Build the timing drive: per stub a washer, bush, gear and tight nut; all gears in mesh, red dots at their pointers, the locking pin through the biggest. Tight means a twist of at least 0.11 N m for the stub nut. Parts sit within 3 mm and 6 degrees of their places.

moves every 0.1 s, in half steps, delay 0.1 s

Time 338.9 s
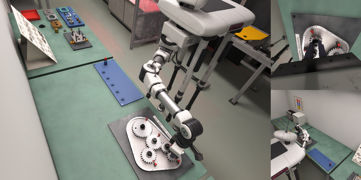C547 R572693331501600500426501432016e536643414

R498500498500508500500
hold
hold
R500500500500492500500
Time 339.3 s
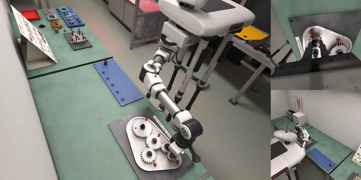C547 R571693331502600500424501435024e536643414

R500498500500452500500
R500496500500406500500
R502496500500380500500
R502500500500374500500
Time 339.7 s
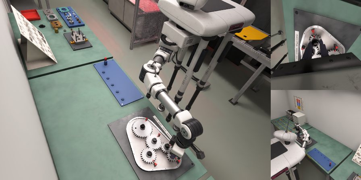C547 R571693331502600500457501410024e536644414

R500500500500374500500
R500500502500374500500
R500500502500374500500
R500502500500374500500
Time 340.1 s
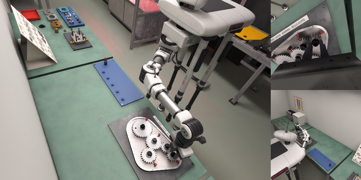C547 R572693331502600500541499409024e536645414

R500500498500374500500
R500500500500374500500
R500500500500372500500
R500500500500374500500
